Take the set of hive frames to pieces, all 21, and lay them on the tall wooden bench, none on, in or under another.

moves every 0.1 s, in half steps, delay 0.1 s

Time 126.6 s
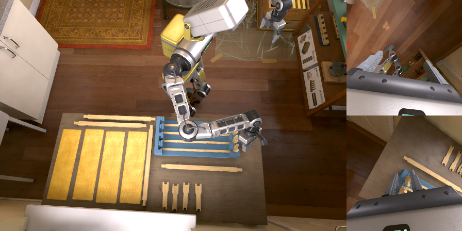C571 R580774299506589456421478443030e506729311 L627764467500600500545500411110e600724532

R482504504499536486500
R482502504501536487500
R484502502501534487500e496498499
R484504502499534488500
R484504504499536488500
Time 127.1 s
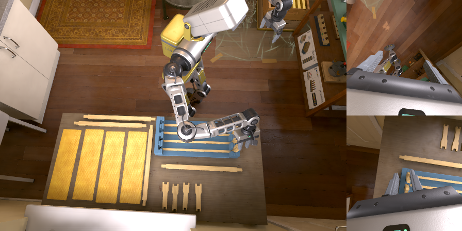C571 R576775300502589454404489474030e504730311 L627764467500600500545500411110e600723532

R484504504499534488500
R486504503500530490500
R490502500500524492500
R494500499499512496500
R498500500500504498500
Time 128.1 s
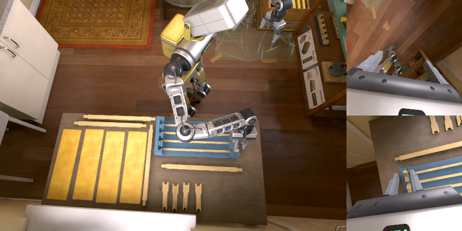C571 R572778301498588453400500505030e503733310 L627764467500600500545500411110e600723532

R498554499
R498536500
R500518502
R500506502
hold
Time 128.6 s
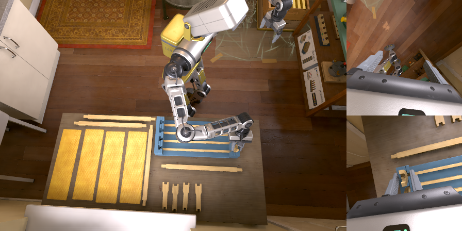C571 R571790301498588453400500505030e502738311 L627764467500600500545500411110e600723532

R500500500500500500470
hold
hold
hold
R500496500
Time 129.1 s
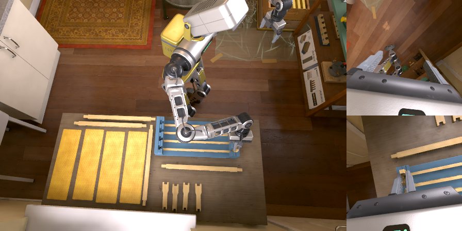C571 R572791301498588453400500505010e502738311 L627764467500600500545500411110e600723532

R500478500
R500454500
R500432502
R500418502
R500420502e506462499
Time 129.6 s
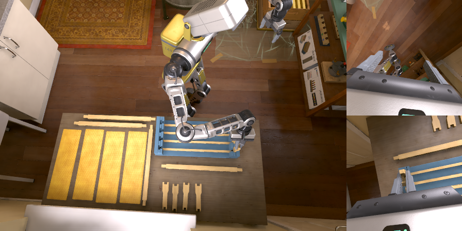C571 R572779301498588453400501505010e502735311 L627764467500600500545500411110e600723532

R500432500
R500460500
R500486500
hold
hold
R490500467500500490500
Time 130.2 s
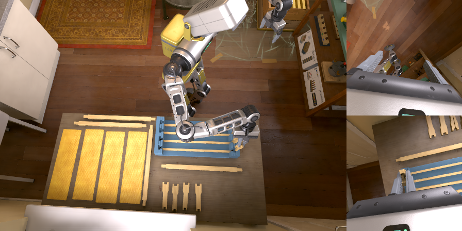C571 R572767301498588453400500505010e503728310 L627764467500600500545500411110e600723532

R480500433499500478500
R471504412499500469500
R467508405498500466500
R467516405496500466500
R468524407496500466500
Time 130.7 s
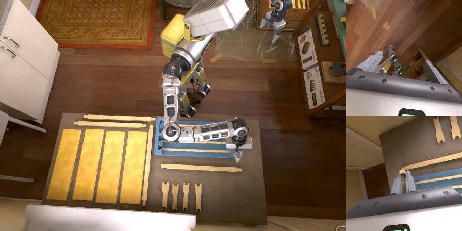C571 R566768284516587453402521506010e486730309 L627764467500600500545500411110e600723532

R470532407498500467500
R471540406498500467500
R472548410496500468500
R474550416497500470500
R476550424499500471500
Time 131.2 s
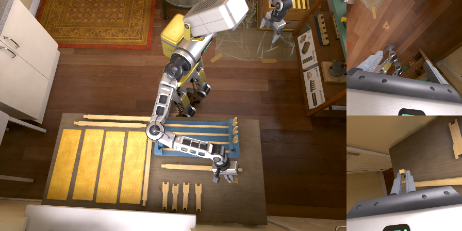C571 R558778258541577451413550505010e468733312 L627764467500600500545500411110e600723532

R477548429498500476500
R479544437499500478500
R481540445499500480500
R482536449500500482500
R483534453498500482500
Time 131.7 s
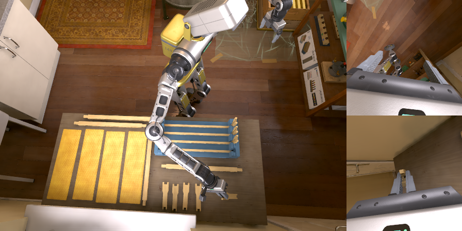C571 R552790239558565450427568504010e467737313 L627764467500600500545500411110e600723532

R485534456498500484500
R486534460499500488500
R488532466499500488500
R489532472498500490500
R492534483499500494500
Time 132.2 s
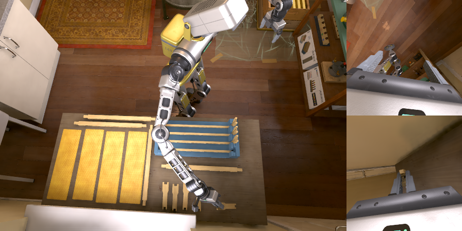C571 R547799227567555450438578504010e474747313 L627764467500600500545500411110e600723532

R499534494
R500522500
R500512500500500500540
R500504500500500500540
R500502502500500500540
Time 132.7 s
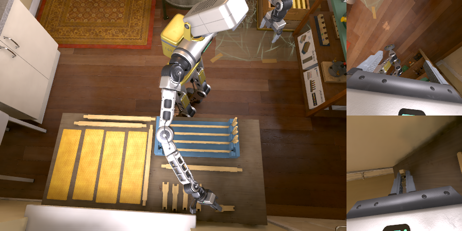C571 R546806225568553449440580503014e479754314 L627764467500600500545500411110e600723532

R500500500500500500540
R500498500500500500540
R502498500500500500521
R500500500
hold
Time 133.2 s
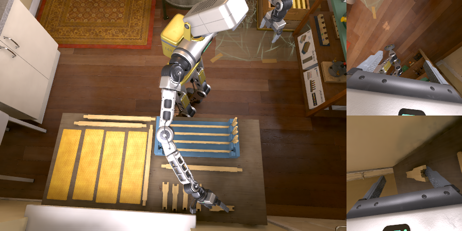C571 R546806225568553449440580503105e479754314 L627764467500600500545500411110e600723532

hold
hold
R484500502
R470498503
R464498502
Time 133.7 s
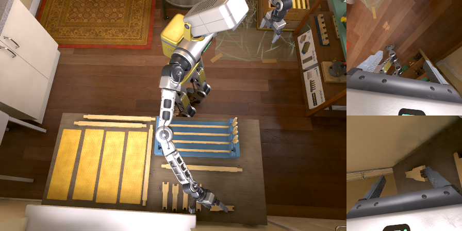C571 R544806225568553449440580504105e477754314 L627764467500600500545500411110e600723532

R466496502
R471478507500500502500
R479462513501500504500
R490460525502498508500
R505468538504498509500
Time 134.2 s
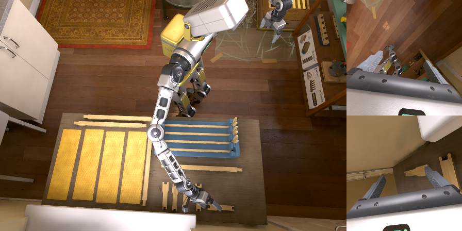C571 R536800228567555450438579504105e467748315 L627764467500600500545500411110e600723532

R513478546505498513500
R518486551504498516500
R523486554506498515500
R526486559506498517500
R529484563507498519500
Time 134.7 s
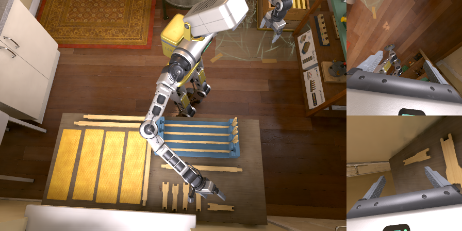C571 R541795242560566454428569505105e460736315 L627764467500600500545500411110e600723532

R532482566507498521460
R534480572507498521460
R533480578506498523460
R534478582506496525461
R539476585508496525500
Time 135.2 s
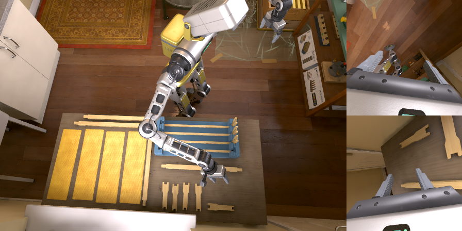C571 R550790262545579458415552507046e460734315 L627764467500600500545500411110e600723532

R539478587508498525500e543500484
R539480587508498525500e554502483
R537478586508496527500
R535482586510496526500
R537478586508496525500
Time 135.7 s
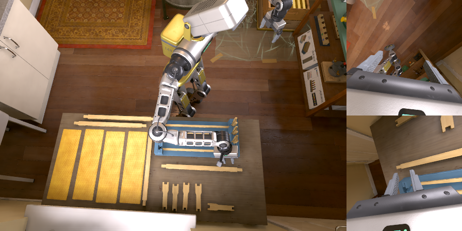C571 R560783286526590466405530507030e472735311 L627764467500600500545500411110e600723532

R539476585508496525500
R538476583508498527500
R535476580508498525500
R531480571507496521500e579488506
R526486556504498518500
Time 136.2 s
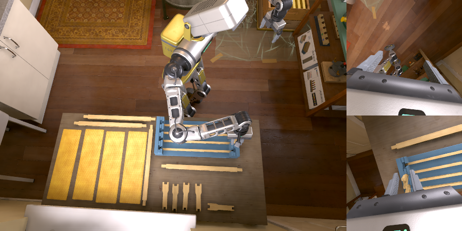C571 R570777309505596473400507506030e495736310 L627764467500600500545500411110e600723532

R513492530502500510500
R504498509
hold
hold
R500530498
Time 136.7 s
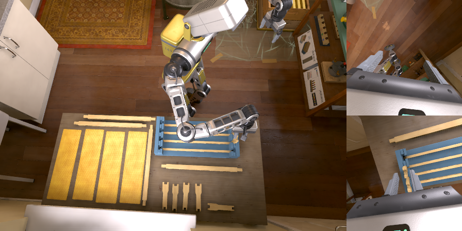C571 R572775314499597474400500505030e504735311 L627764467500600500545500411110e600723532

R501560498
R501566498
R501554498
R500536500
R500518500
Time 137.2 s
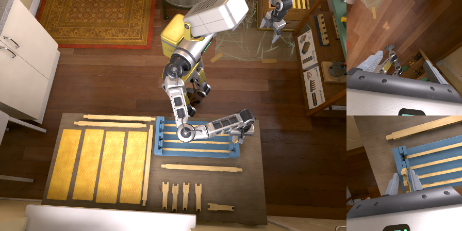C571 R573789314499597474400500505030e503740311 L627764467500600500545500411110e600723532

R500506500
hold
R500500500500500500470
hold
hold
hold
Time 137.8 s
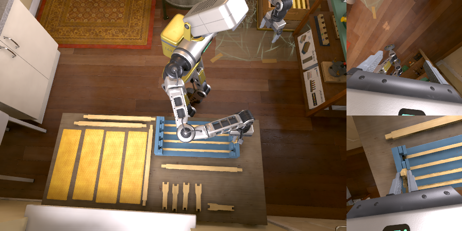C571 R573790314499597474400500505010e503741311 L627764467500600500545500411110e600724532

R500496500
R502476500
R504452499
R502432500
R500420500
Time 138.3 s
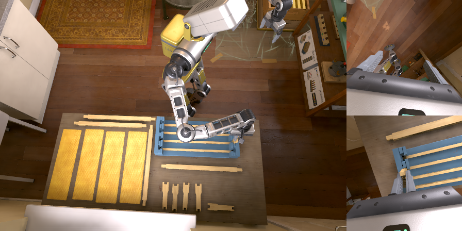C571 R573785314498597474400500505010e504739311 L627764467500600500545500411110e600724532

R498422500e501450496
R498432499e499444496
R500458498e500468498
Re502490500
R500502500
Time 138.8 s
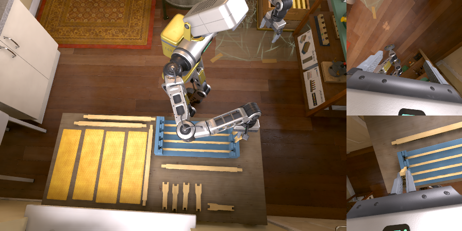C571 R573767314499597474400501505010e504728311 L627764467500600500545500411110e600723532

hold
R497502495500500498500
R488506468499500488500
R479510439499500478500
R469512421499500469500
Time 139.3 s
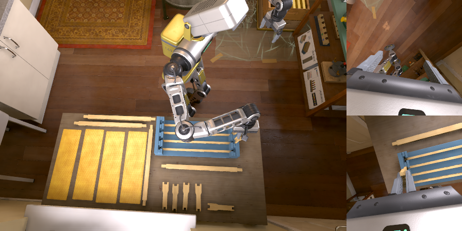C571 R572768311503596474400504505010e501728310 L627764467500600500545500411110e600723532

R468510415498500466500
R467510413498500464500
R469510411498500464500
R468516409498500464500
R469522411498500464500
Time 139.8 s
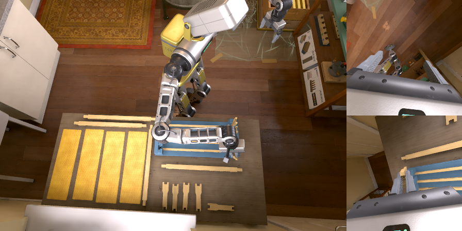C571 R563771287533590473407535505010e474731310 L627764467500600500545500411110e600723532

R471528412498500466500
R471532414498500466500
R473540422498500467500
R474546434499500471500
R478548442498500476500
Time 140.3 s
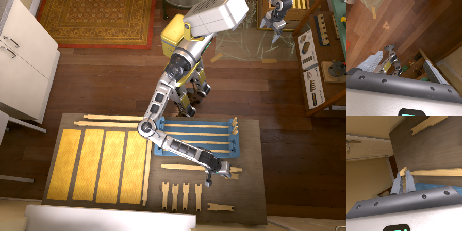C571 R555779264560575471423563504010e459732315 L627764467500600500545500411110e600723532

R479546447499502480500
R481544455498502482500
R485542462498500484500
R487542464499500486500
R487544464499500486500
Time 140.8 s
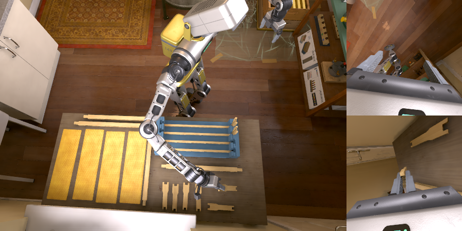C571 R549791250573561470437577504010e460736315 L627764467500600500545500411110e600723532

R488548466499500486500
R489548472499500488500
R493544481
R498538492500500498500
R500524500
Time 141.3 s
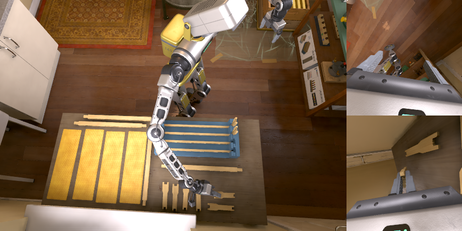C571 R546804242579553470445584504010e467747315 L627764467500600500545500411110e600723532

R500512500500500500540
R500504500498500500540
R500502500500500500540
R500500500500500500540
R500500500500500500540
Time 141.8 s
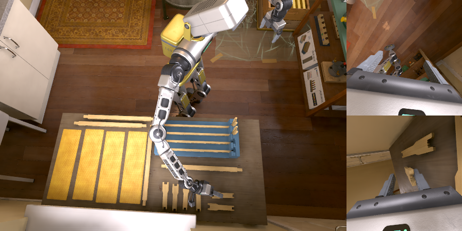C571 R546808242579553470446584503051e469750315 L627764467500600500545500411110e600723532

R500500500500500500523
hold
hold
hold
hold
R482498500
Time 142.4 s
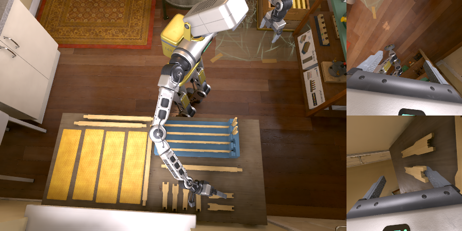C571 R546808242579553470446584503105e469750315 L627764467500600500545500411110e600723532

R463498501
R455498502e474482502
R461492507
R473472517501500504500
R489456529502498510500
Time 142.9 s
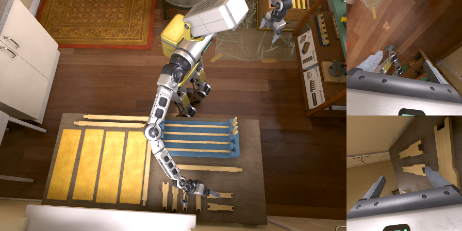C571 R537806243579553470445584503105e463746316 L627764467500600500545500411110e600724532

R503456538503498512500
R513466544505498513500
R520478549506498515500
R525484552506496517460
R528486557507496519460
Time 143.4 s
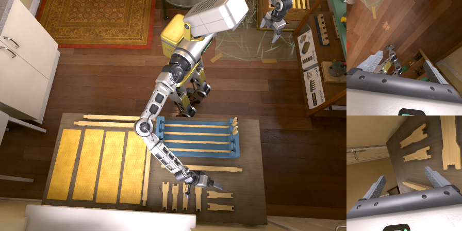C571 R540797254572564473435576505105e455734317 L627764467500600500545500411110e600724532

R530486559507498521460
R531484561507498521463
R532484566507498521500
R534482574507496523500
R535480580508496527500
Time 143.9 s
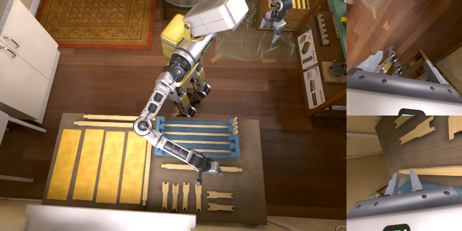C571 R548793272559578480421561507030e454732318 L627764467500600500545500411110e600724532

R538476583509496529500
R541474587509496531500
R542474589509496531500
R542474591509496531500
R543474593509496531500e594516480
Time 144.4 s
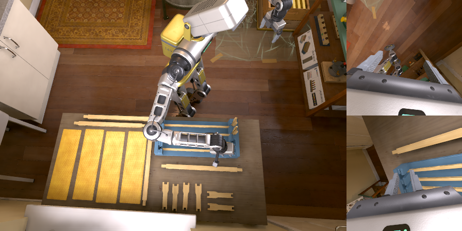C571 R559785296535593488407536508030e466737313 L627764467500600500545500411110e600724532

R545474592510496533500e603508484
R542472591512496532500
R540470589511496530500
R533474577508496527500
R526480559505496521500
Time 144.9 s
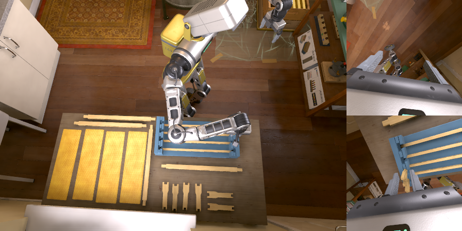C571 R570777321508600498401508506030e494739310 L627764467500600500545500411110e600723532

R514490534503498512500e540486505
Re508490500
R500500498502500500500
hold
hold
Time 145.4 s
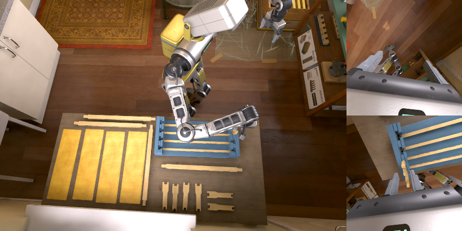C571 R573775327500600500400500505030e505737311 L627764467500600500545500411110e600724532

R500532500
R498560499
R498564499
R500552502
R503536503
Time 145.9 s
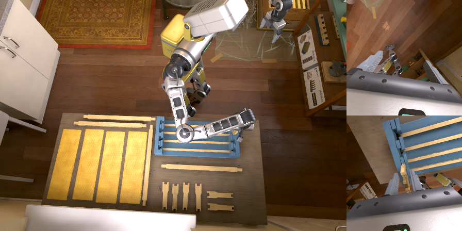C571 R573787327500600500400500505030e503741312 L627764467500600500545500411110e600724532

R502518501
R500506500
hold
R500500500500500500470
hold
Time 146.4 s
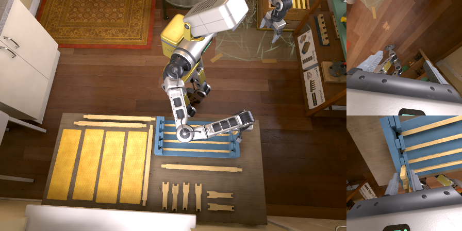C571 R573790327500600500400500505030e503743312 L627764467500600500545500411110e600724532

hold
hold
R500496500
R500476500
R500452502
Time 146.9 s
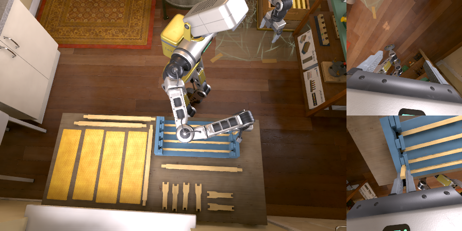C571 R573790327500600500400500505009e503743312 L627764467500600500545500411110e600724532

R499430502
R500418500e509456496
R500420498e505444495
R500432498e501442496
R500460500e504464499
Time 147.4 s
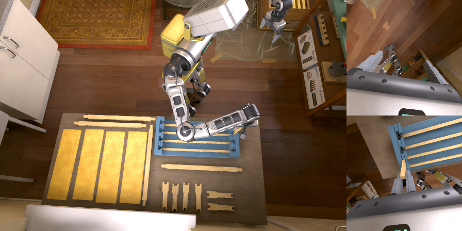C571 R573770327500600500400500505009e504734311 L627764467500600500545500411110e600723532

R500486500
hold
hold
R501502477495490505500
R501502452492480510500e507484503 Le500500500
R502502440488474511500e507472503
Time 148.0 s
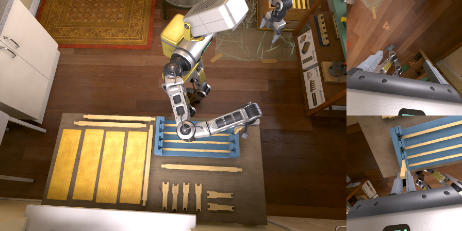C571 R573767325498600499400498502009e505729311 L627764467500600500545500411110e600724532

R503502434486472511500e511476504
R502502432487470513500e515480505
R500504430487470515500e514478505
R500506430487470513500
R502504432487470513500
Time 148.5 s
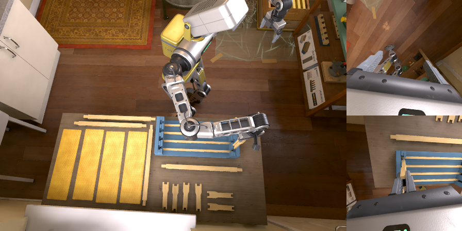C571 R573768307487598486404484477009e508722312 L627764467500600500545500411110e600724532

R502504432487470513500
R502506432487468513500
R505510435485468514500
R506514439485470514500
R509520444487470513500
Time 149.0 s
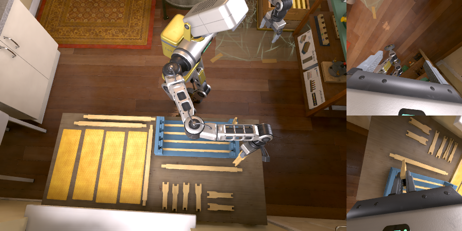C571 R574769288481593469418468453009e513722313 L627764467500600500545500411110e600724532

R510524446487470513500
R512528448487470513500
R517530451487470513500
R518534453487468513500
R518538455487468513500
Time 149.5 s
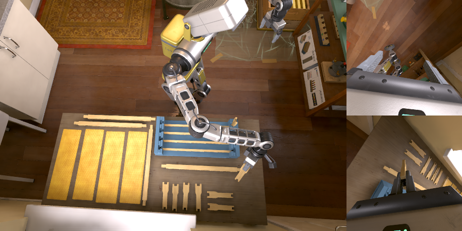C571 R577776273480586453439451437009e518724315 L627764467500600500545500411110e600724532

R518540457487470513500
R521540460487470513500
R522540462487470513500
R522538462487470513500
R522538462487470513500
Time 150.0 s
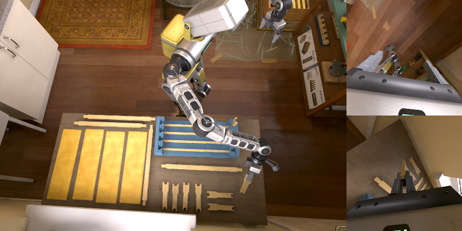C571 R582787261485577437467436430009e524730318 L627764467500600500545500411110e600724532

R522540462489470513500
R520540464488472511500
R517540469490476509500
R510542481495486505500
R504542493499494502500
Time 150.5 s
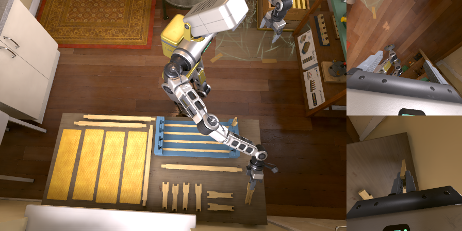C571 R588798251494568427494426433009e529738322 L627764467500600500545500411110e600724532

R502528500
R502514501500500500540
R502504500500500498540
R500502502500500498540
R498500500500500500540
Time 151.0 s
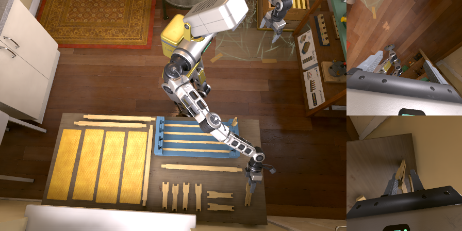C571 R589804250496567426496426433048e532743325 L627764467500600500545500411110e600724532

R500500500500500500540
R500500500500500500518
hold
R500500500
hold
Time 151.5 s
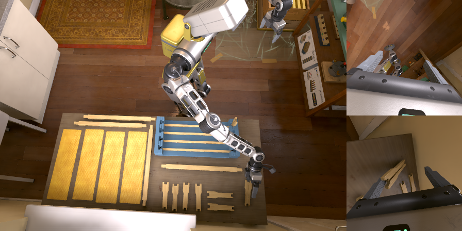C571 R589804250496567426496426433105e532743324 L627764467500600500545500411110e600724532

hold
hold
R502500516
R502500534
R501496541
R502490543
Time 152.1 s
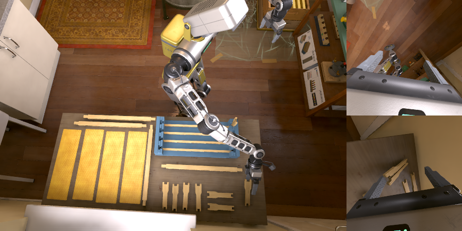C571 R589804255496567426496426433105e530742323 L627764467500600500545500411110e600724532

R504466544503496503500
R509442545507490504500
R512446549510480508500
R514466550513472513500
R514476550516468515500
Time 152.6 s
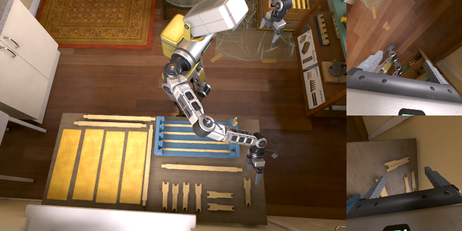C571 R591794268501571429508429430105e524733318 L627764467500600500545500411110e600724532

R514478550515468513460
R514478548515468513460
R512478549516468515460
R512476551516470515465e491476498
R511476553515470513500e496474499
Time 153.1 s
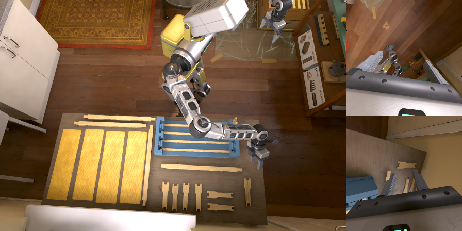C571 R595787282511581442539443427032e519726315 L627764467500600500545500411110e600724532

R507480554515468513500
R502484553515468513500
R496482554515468513500
R493482557516468515500
R485484559516470515500
